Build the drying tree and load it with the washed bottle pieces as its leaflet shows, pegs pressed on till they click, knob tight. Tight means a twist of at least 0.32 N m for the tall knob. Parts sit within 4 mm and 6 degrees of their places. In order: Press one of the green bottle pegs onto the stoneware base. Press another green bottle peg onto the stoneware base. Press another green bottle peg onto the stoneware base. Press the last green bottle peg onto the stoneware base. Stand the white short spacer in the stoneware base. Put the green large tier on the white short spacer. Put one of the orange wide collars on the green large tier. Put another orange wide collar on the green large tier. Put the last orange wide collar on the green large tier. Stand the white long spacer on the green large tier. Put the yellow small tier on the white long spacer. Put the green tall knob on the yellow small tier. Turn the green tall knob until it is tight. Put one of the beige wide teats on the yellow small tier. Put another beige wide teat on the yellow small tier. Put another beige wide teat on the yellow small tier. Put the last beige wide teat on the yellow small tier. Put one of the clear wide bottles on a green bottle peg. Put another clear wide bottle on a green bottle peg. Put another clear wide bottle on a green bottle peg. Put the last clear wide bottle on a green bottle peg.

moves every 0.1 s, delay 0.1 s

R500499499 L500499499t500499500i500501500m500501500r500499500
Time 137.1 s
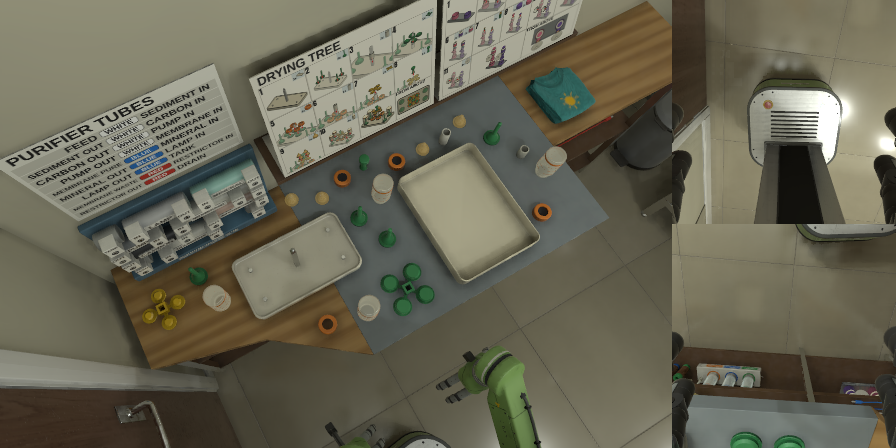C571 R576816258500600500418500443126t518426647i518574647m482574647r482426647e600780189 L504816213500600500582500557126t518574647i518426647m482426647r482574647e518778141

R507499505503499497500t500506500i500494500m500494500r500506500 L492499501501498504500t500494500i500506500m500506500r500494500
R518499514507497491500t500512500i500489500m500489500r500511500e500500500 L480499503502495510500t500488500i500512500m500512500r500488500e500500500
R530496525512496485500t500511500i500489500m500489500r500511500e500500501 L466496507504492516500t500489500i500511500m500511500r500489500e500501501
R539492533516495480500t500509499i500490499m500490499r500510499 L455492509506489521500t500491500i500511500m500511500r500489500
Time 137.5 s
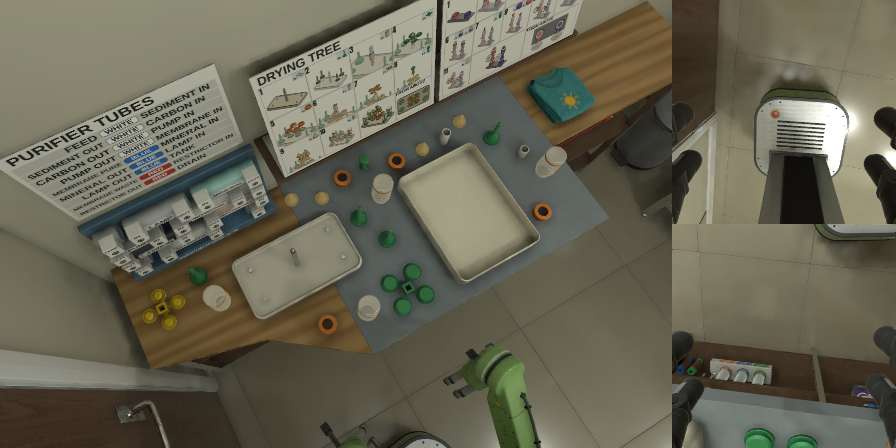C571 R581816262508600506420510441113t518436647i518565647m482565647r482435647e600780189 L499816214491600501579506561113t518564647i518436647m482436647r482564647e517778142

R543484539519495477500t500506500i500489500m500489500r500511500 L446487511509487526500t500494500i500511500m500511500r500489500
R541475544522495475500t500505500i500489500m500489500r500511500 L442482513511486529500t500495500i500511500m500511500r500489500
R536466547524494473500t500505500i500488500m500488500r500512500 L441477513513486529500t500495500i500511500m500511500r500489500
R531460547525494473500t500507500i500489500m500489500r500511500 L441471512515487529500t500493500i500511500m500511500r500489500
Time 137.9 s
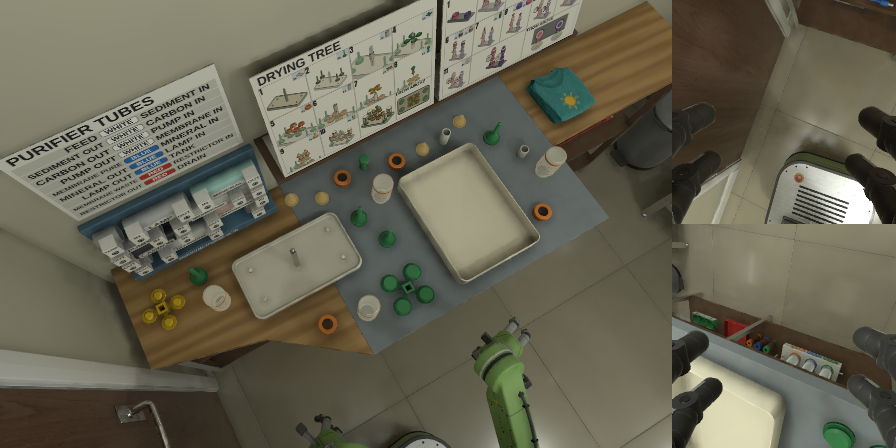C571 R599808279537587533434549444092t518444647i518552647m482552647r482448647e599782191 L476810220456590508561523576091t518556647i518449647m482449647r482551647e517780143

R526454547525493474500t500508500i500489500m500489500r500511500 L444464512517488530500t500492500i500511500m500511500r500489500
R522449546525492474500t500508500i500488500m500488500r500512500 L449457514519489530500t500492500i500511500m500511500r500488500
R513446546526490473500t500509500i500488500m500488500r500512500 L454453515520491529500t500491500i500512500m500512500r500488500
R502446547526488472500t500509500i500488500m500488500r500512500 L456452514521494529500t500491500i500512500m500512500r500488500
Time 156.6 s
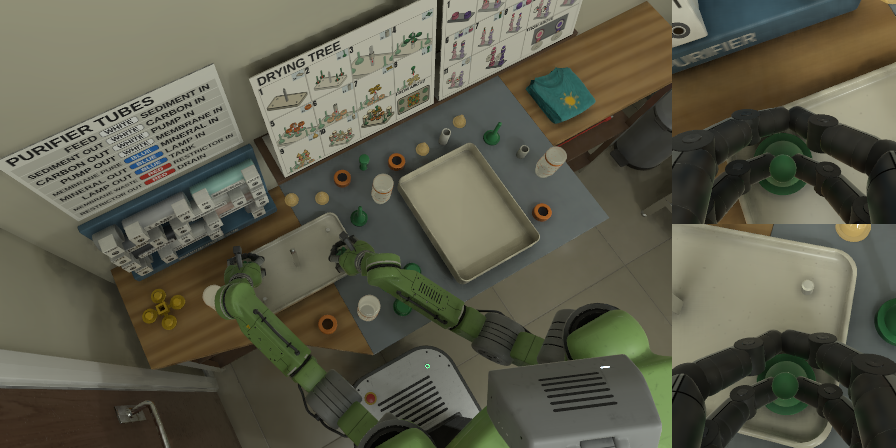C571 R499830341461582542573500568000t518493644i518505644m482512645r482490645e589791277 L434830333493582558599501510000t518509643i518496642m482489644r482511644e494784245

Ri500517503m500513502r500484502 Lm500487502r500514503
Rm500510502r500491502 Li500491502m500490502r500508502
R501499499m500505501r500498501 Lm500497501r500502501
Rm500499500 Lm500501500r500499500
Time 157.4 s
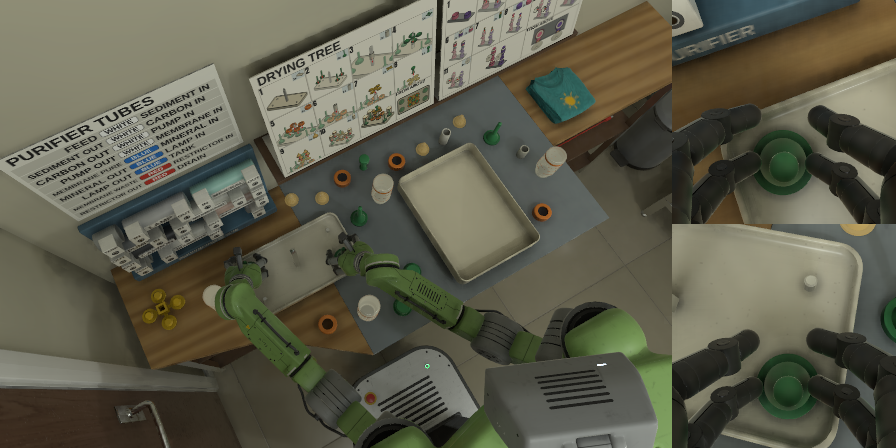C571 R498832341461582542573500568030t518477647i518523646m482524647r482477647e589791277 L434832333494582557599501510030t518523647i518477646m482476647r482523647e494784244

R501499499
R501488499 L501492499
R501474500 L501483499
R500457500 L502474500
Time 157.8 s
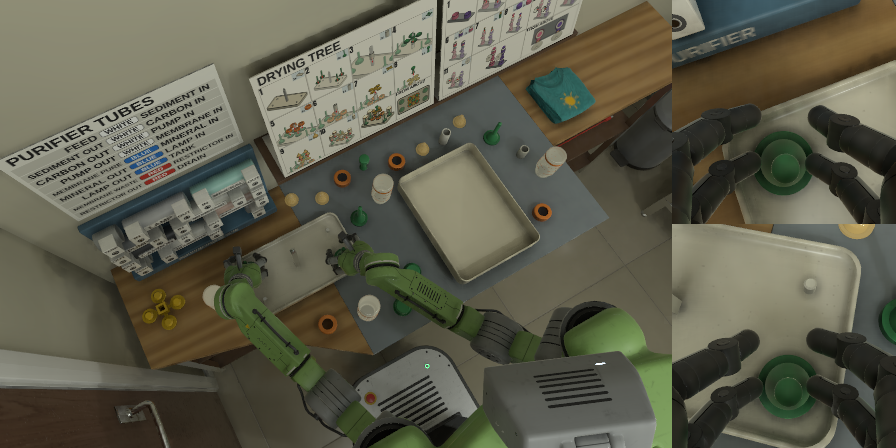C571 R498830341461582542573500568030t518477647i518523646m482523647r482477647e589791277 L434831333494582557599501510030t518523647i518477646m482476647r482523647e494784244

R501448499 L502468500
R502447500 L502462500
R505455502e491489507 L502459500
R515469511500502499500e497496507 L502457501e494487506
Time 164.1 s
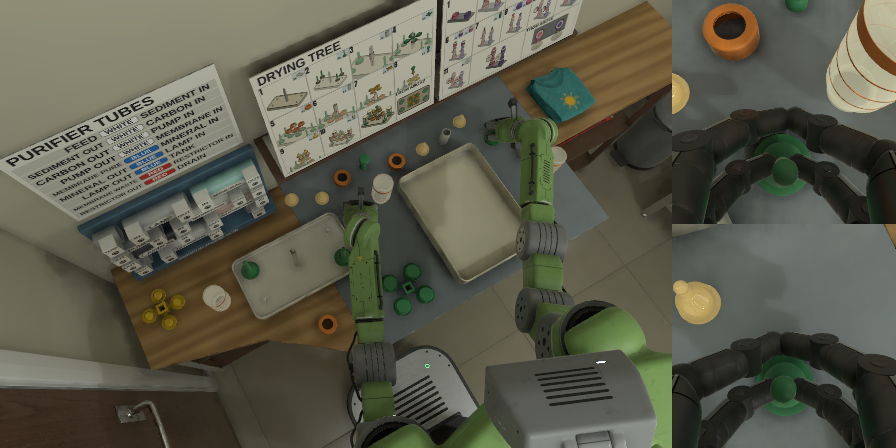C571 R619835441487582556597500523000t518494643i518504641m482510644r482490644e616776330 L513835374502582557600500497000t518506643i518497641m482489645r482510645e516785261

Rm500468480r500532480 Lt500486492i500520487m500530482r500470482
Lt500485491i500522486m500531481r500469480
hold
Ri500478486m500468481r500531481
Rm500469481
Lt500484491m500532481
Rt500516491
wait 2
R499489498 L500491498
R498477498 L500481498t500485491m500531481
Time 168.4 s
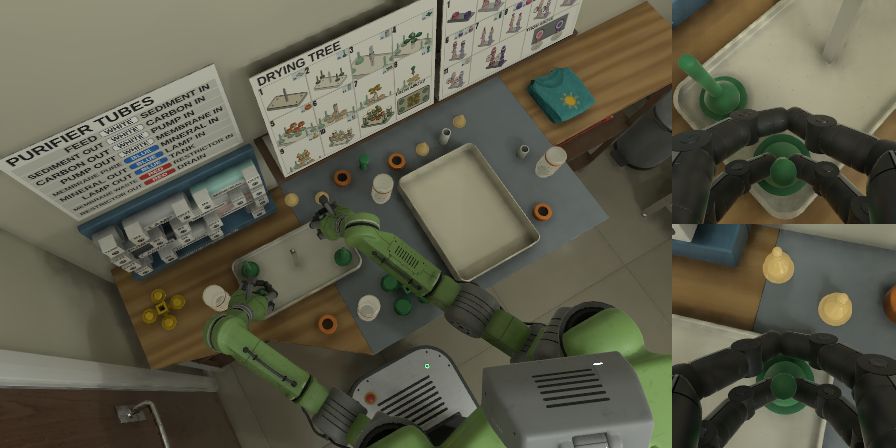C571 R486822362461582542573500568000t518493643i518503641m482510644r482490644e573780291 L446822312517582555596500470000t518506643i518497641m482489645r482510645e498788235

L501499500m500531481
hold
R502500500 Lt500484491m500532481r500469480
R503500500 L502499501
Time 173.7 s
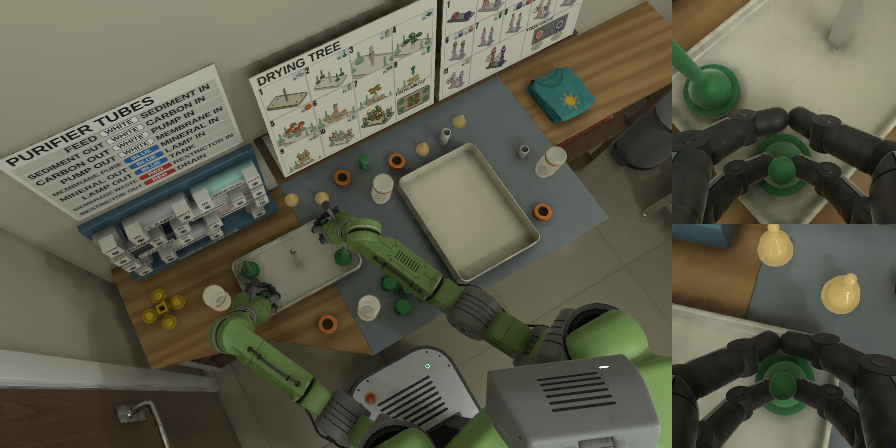C571 R488831362461582542573500568004t518488644i518508643m482512644r482487644e574782290 L447831312516582555596501471004t518512644i518492643m482486645r482512644e499790235

Rt500496501m500509502r500490502 Lr500507501
Rm500502500r500498500 Lm500498500r500501500
Rm500498500r500502500 Lm500501500
hold
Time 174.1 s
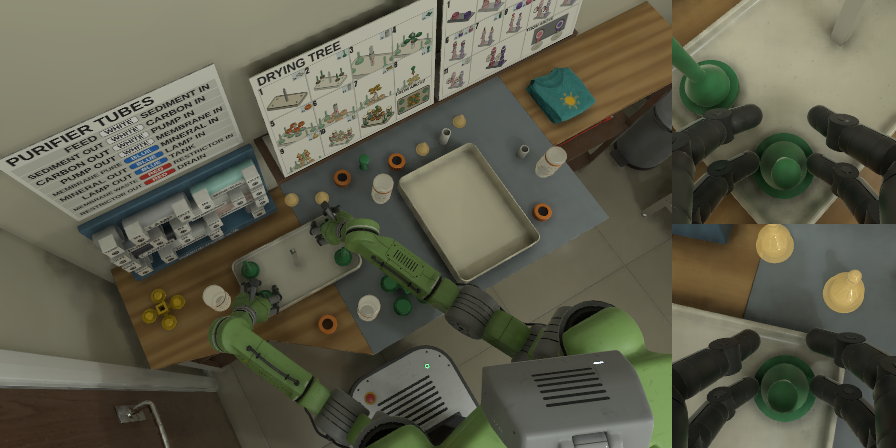C571 R487833362461582542573500568029t518477647i518522646m482526647r482474647e574783290 L447832312517582555596500471029t518523647i518478647m482475647r482524647e499790234

hold
Lm500501500
hold
R502498499 L502498500
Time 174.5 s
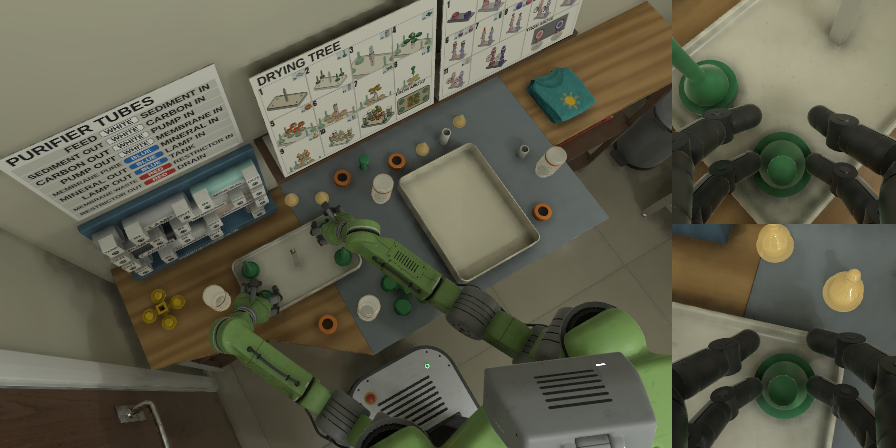C571 R487833362461582542573500568029t518477647i518522646m482523647r482476647e574783290 L447832312517582555596500471029t518523647i518477647m482477647r482523647e499790234

R502490499 L502487500
R501480499 L502475500
R501468499 L502461499e495488504
R502461499e498491501 L502451499e493484505
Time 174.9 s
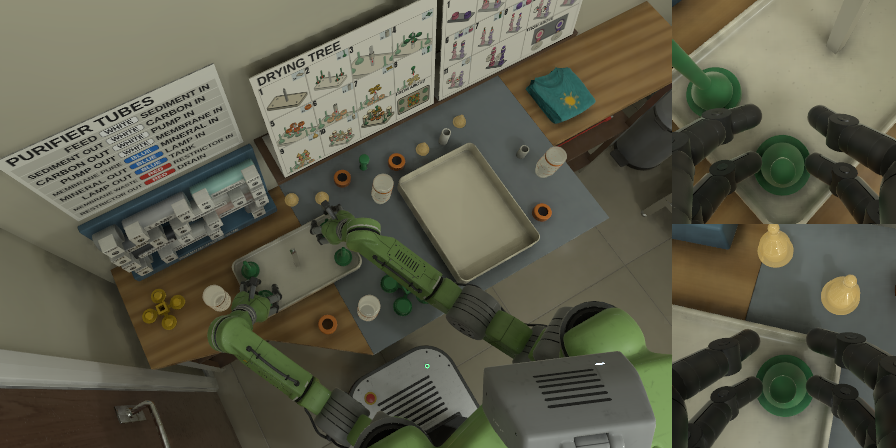C571 R487829362461582542573500568029t518477647i518522646m482523647r482477647e574782290 L447827312516582555596501471029t518523647i518477647m482477647r482523647e499789234

R502457500e497496502 L501443500e491479507
R502459501 L503443503501500499500e489481508
R504463498 L512446510505501498500e491488508
R508473494 L522452517510503496500e496495506
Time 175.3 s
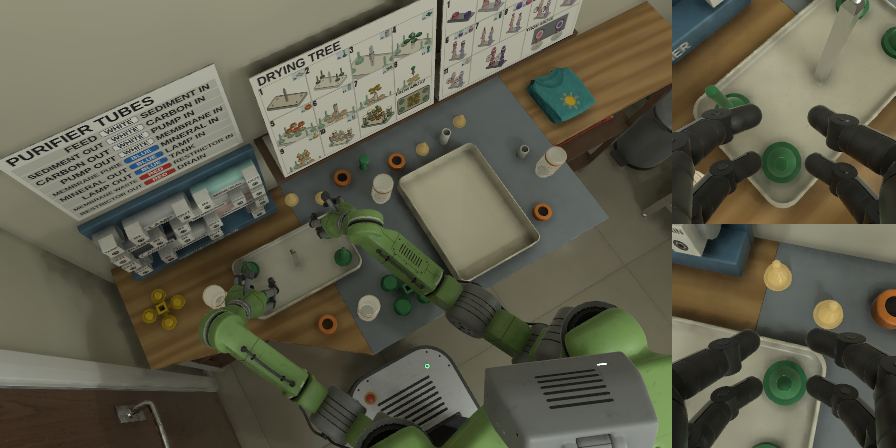C571 R488810362461582542573500568029t518477647i518523646m482523647r482477647e573777291 L448803313516581556596501471029t518523647i518477647m482477647r482523647e496781237

R516488488 L528463523513504495500e501501504
R520499485e516504488 L529473526514504495500
R521506485 L527481523512504496500
R518506489 L520486516509503497500
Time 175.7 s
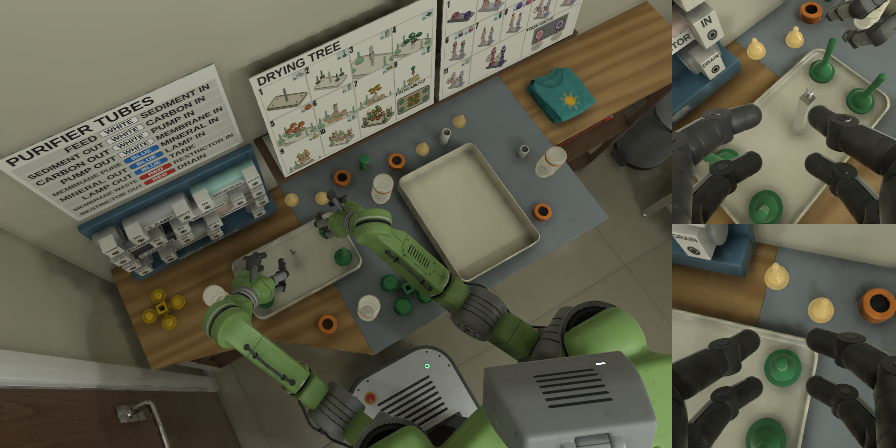C571 R493806358461582542573500568029t518477647i518523646m482523647r482477647e577777288 L457790322523571567594500467029t518523647i518477647m482477647r482523647e496781238

R511504494e508507495 L511493508
R504501498e502504500 L504498502
Re500501501
hold
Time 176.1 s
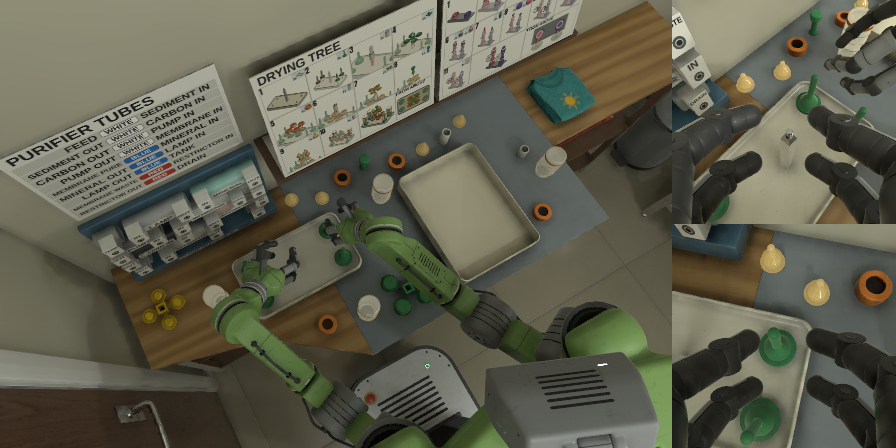C571 R497808355461582542573500568029t518477647i518523646m482523647r482477647e581780285 L462786327527565571594500465029t518523647i518477647m482477647r482523647e497782239

hold
L502499499
R502499498
R502500498 L502499499
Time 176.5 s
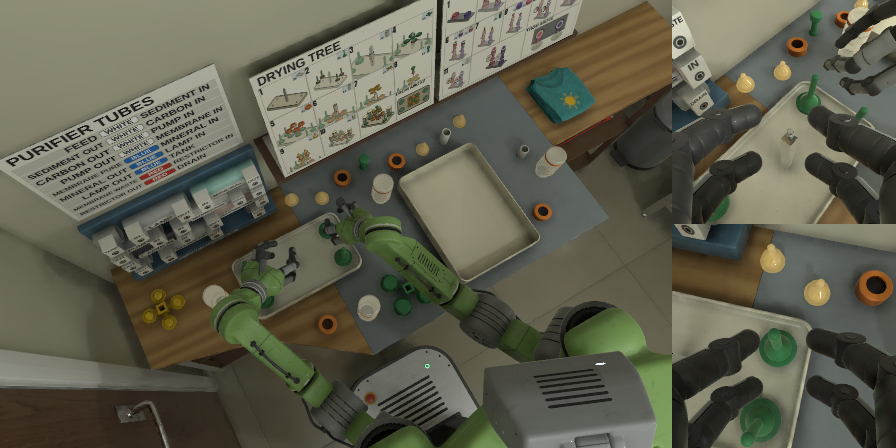C571 R497808355461582542573500568029t518477647i518523646m482523647r482477647e581779285 L462786327527564571594500465029t518523647i518477647m482477647r482523647e498782238

hold
hold
hold
B501498497
B502493489
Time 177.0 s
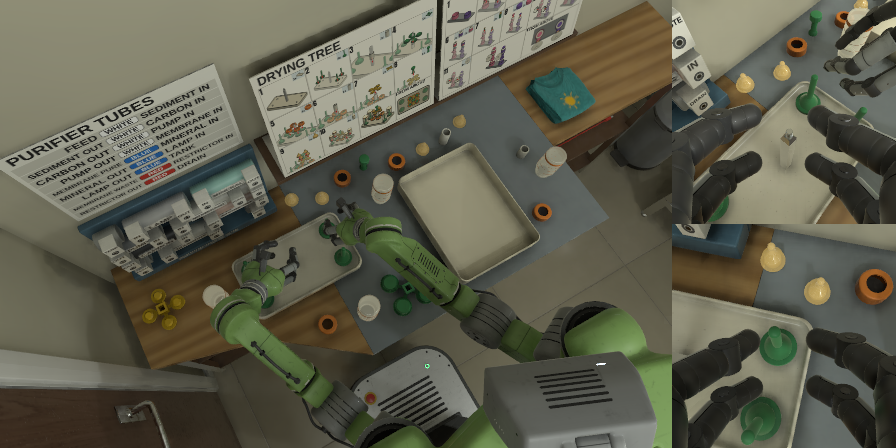C571 R497808355461582542573500568029t518477647i518523646m482523647r482477647e581779285 L462786326527565571594500465029t518523647i518477647m482477647r482523647e498782238

B505486476
L504499501 B507478462
B509471450
B511464440
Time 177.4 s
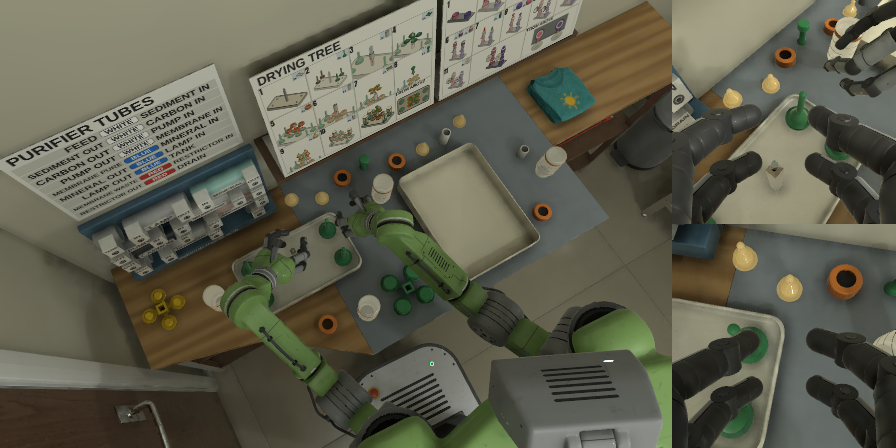C571 R508808362464582545577499564029t518477647i518523646m482523647r482477647e589779288 L472786336532564570591500459029t518523647i518477647m482477647r482523647e502782247

B512459432
B513455426
B513453421
B513453419
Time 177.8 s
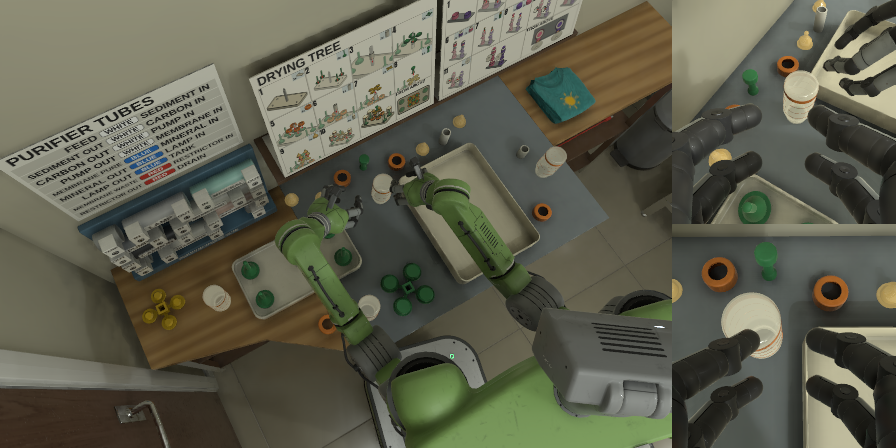C571 R548808384473582550588500548029t518477647i518523646m482523647r482477647e613779295 L508787365544565562582500442029t518523647i518477647m482477647r482523647e520782271

B512453420
B512454423
B512457428
B512462435
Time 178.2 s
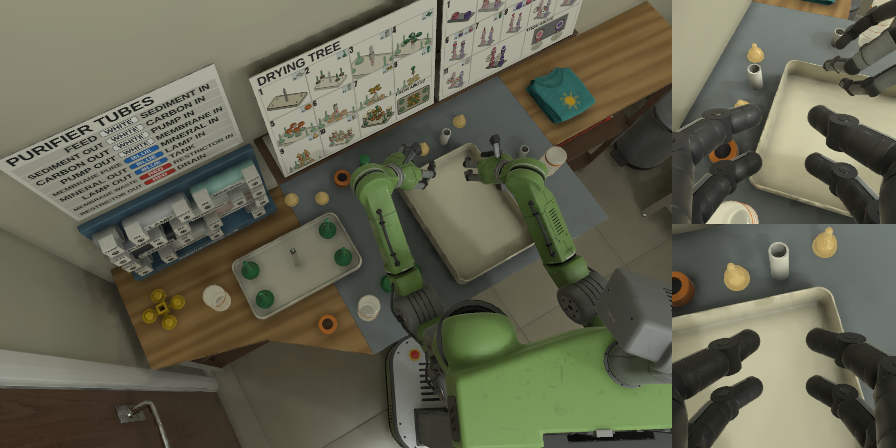C571 R600808398484582555596500527029t518477647i518523646m482523647r482477647e642779297 L556786389557565551567500425029t518523647i518477647m482477647r482523647e547782294

B510467444
B508473455
B506481468
B504489481
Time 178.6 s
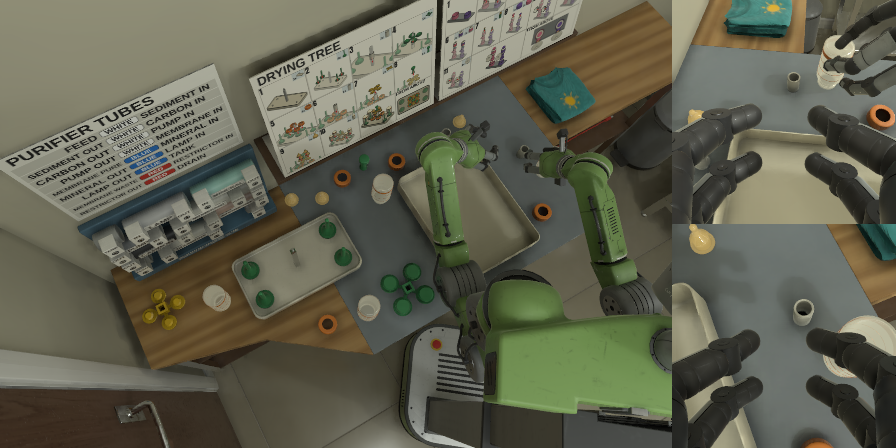C571 R639808401493582557599500511029t518477647i518523646m482523647r482477647e664779295 L595786399564565541553500416029t518523647i518477647m482477647r482523647e569782307

hold
hold
hold
hold
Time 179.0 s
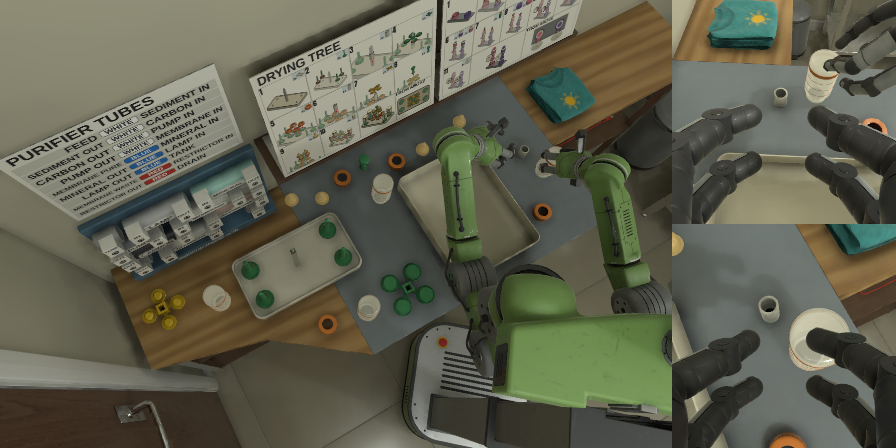C571 R647808401495582557600500508029t518477647i518523646m482523647r482477647e668779294 L602786400566565539551500414029t518523647i518477647m482477647r482523647e574782310

hold
hold
hold
hold
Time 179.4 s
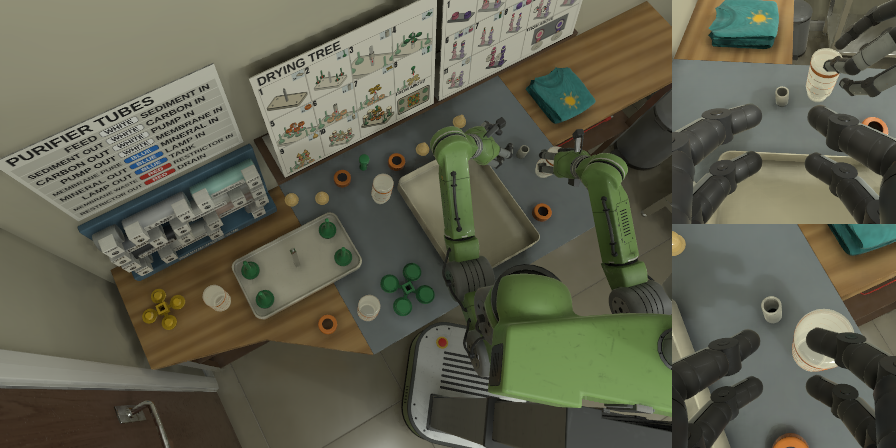C571 R646808401496582557600500508029t518477647i518523646m482523647r482477647e668779294 L601786400566565539551500414029t518523647i518477647m482477647r482523647e574782310

hold
R504500493501494500500t500498500i500502500m500501500r500499500e504507495 L509504504500502499500t500501500i500499500m500499500r500501500e500499501
R511502487501488500500t500494500i500506500m500505500r500495500 L521509511501504499500t500506500i500494500m500494500r500506500
R519504481501481500500 L534515519501507499500i500494500
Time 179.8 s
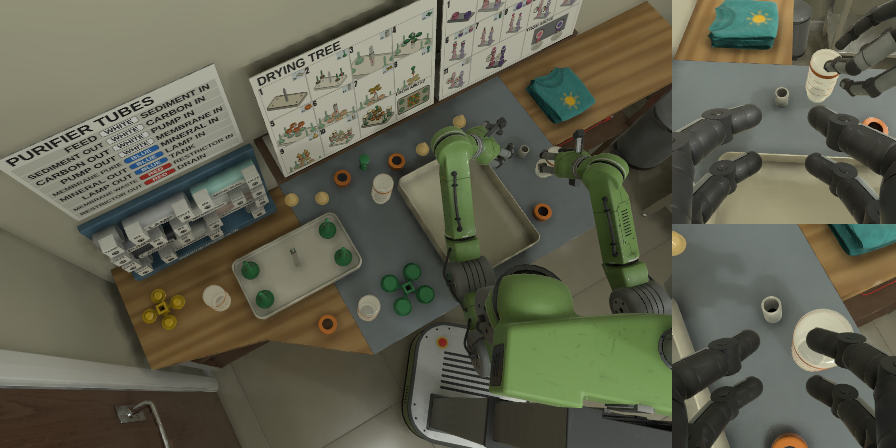C571 R647808400494582557599500510030t518477647i518523647m482523647r482476647e669780293 L602787401566564538550500413030t518523647i518477647m482477647r482523647e574782310

R524503477501477501500m500504500 L542519525502509498500
R527504474501473501500 L546523529502510497500
R527505473502470501500 L546523530502510497500
R527505472502469501500 L546522530502509497500
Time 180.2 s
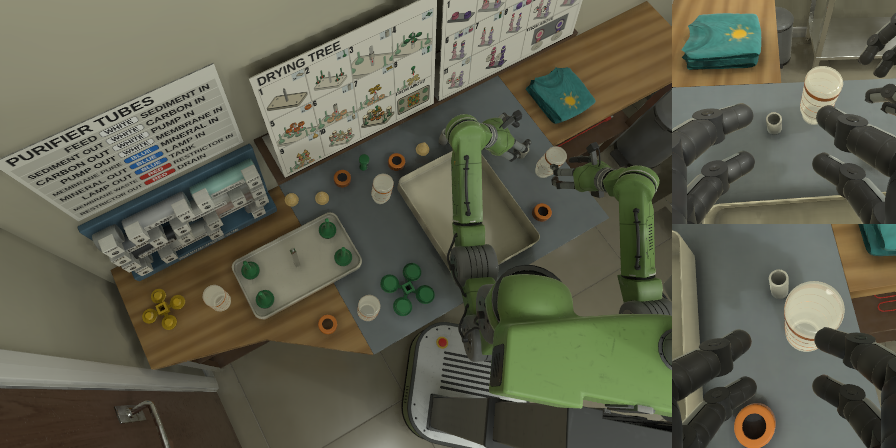C571 R655810391476581554592500540041t518471647i518528647m482528647r482472647e675784284 L618795411573562530539500408041t518529647i518472647m482471647r482529647e577783320

R527505472501470502500 L546521529502509497500
R527504474501472502500 L541524524502508497500
R525504477501475501500 L532526518502506498500
R520504481500480501500 L519526509501503499500
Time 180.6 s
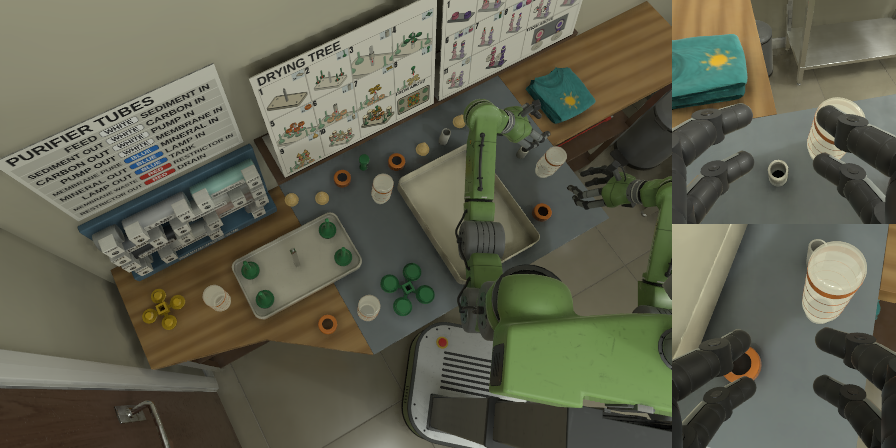C571 R665812380455578542568500574041t518471647i518528647m482528647r482472647e680784281 L637804422578558521526500403041t518529647i518471647m482471647r482529647e583781334

R513503485500486501500 L508522503
R506501491500492500500 L502514499
hold
Re503511508
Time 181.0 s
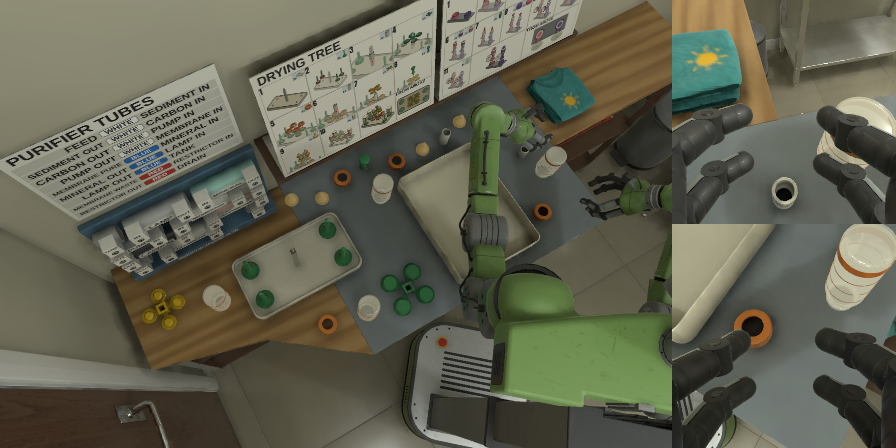C571 R671813374446577533551499586041t518471647i518528647m482528647r482472647e682783282 L642813425580558519523500403041t518529647i518471647m482471647r482529647e584782337

R500500499499500500500
hold
hold
hold
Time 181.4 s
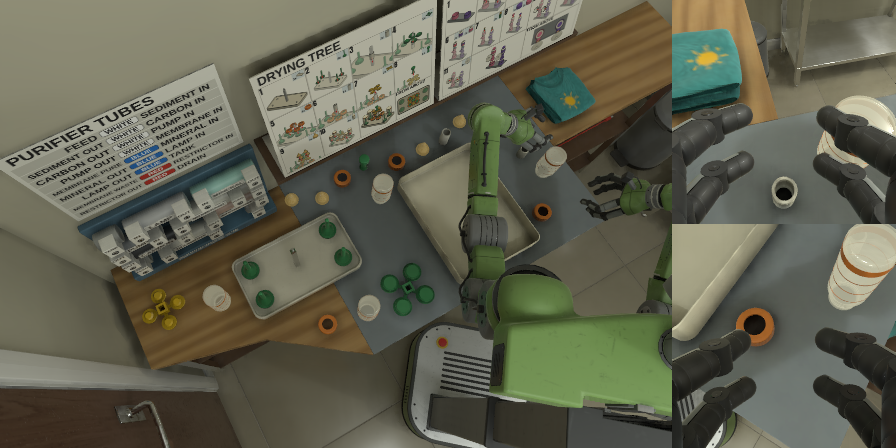C571 R671813374446578531550500587041t518471647i518528647m482528647r482472647e682784283 L642814425579558519523500403041t518529647i518471647m482471647r482529647e585782336

hold
L499499499
R499499499 L498499499
hold
hold
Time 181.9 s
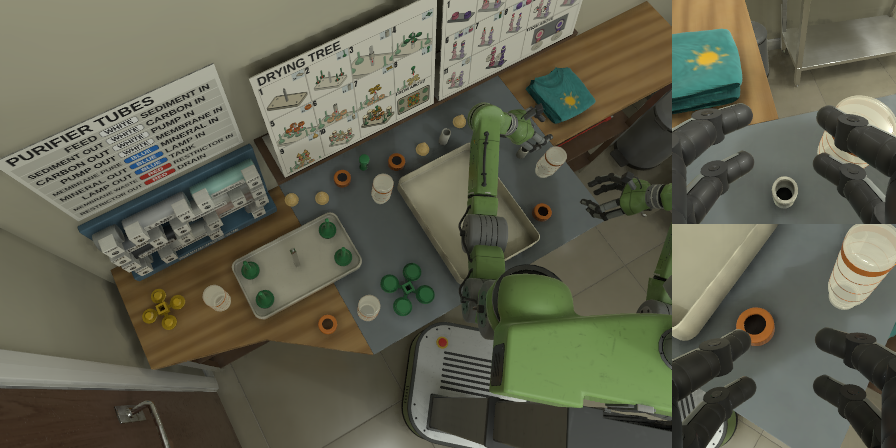C571 R671813374446578531550500587041t518471647i518528647m482528647r482472647e682784283 L642814425580558519523500403041t518529647i518471647m482471647r482529647e584782336

L500499499
hold
Re501507503 L500506499e500498502
L499518499
L499532498500501500500
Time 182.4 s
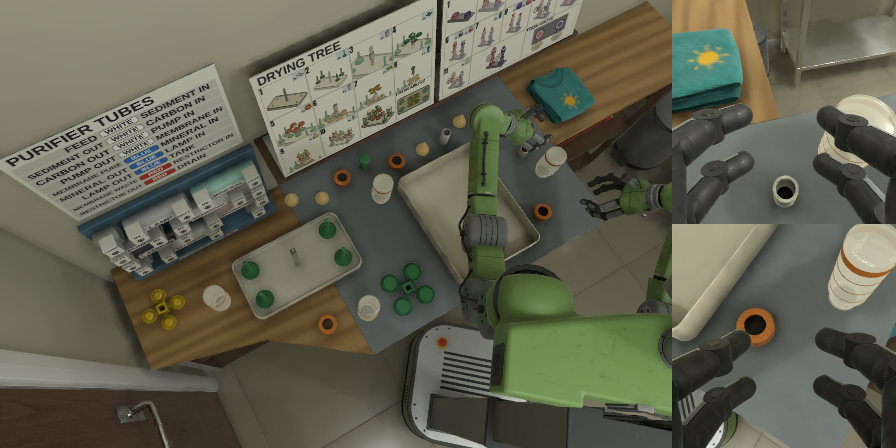C571 R671813374446578531550500587041t518471647i518528647m482528647r482472647e683786284 L642815425580558519523500403041t518529647i518471647m482471647r482529647e584782336

L499543497
L500544496
L500535496
L500521497
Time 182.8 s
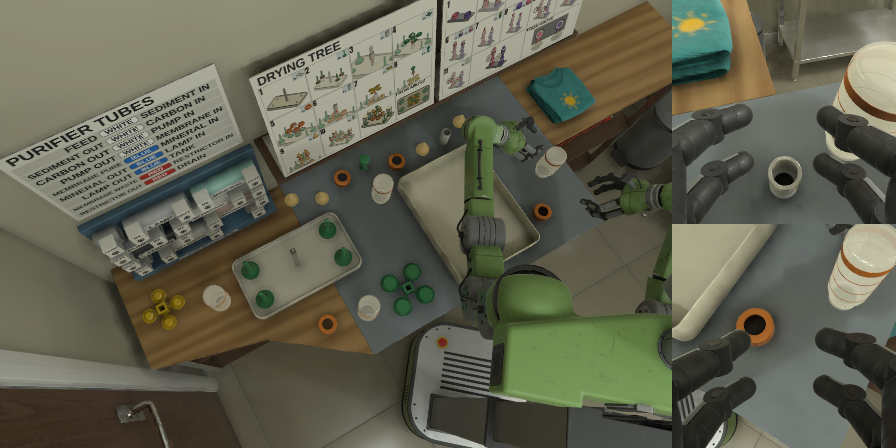C571 R671813374446578531550500587041t518471647i518528647m482528647r482472647e683786284 L641830425580557518522500402041t518529647i518471647m482471647r482529647e584786337

L499509498
hold
hold
hold
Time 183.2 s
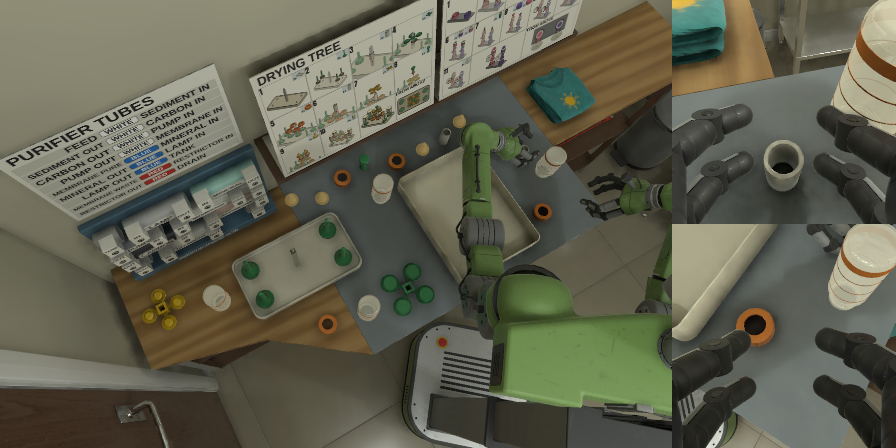C571 R671813374446578531550500587041t518471647i518528647m482528647r482472647e683786284 L641836424580558518522500403041t518529647i518471647m482471647r482529647e584788337

hold
hold
L501499499
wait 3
L499499500t500494500i500505500m500505500r500495500
hold
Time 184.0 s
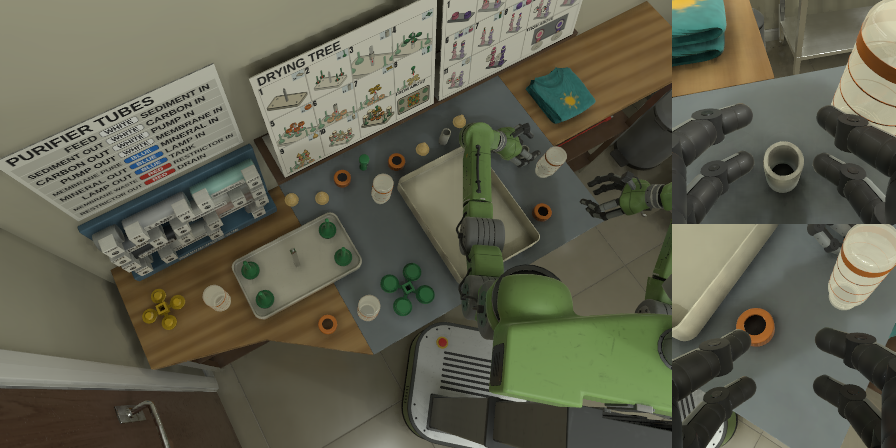C571 R671813374446578531550500587041t518471647i518528647m482528647r482472647e683786284 L642836424580558518522500403041t518529647i518471647m482471647r482529647e584788337

Lt500494500i500505500m500505500r500495500
Lt500495500i500505500m500505500r500495500
Li500505500m500505500r500495500
Lt500496499i500505499m500505499r500495499
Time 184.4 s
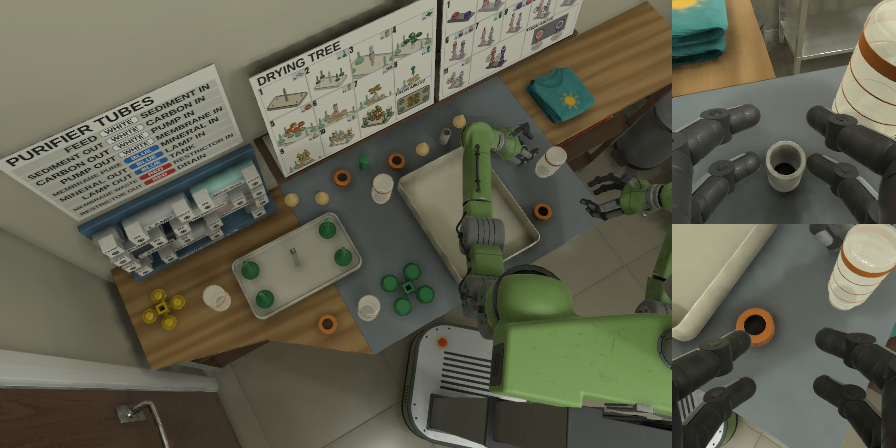C571 R671813374446578531550500587041t518471647i518528647m482528647r482472647e683786284 L641836424580558518522500403028t518521647i518477647m482477647r482523647e584787337

Lt500500499i500502500m500502500r500498500
Lt500501500
L499497499r500498500
L500487498m500502500
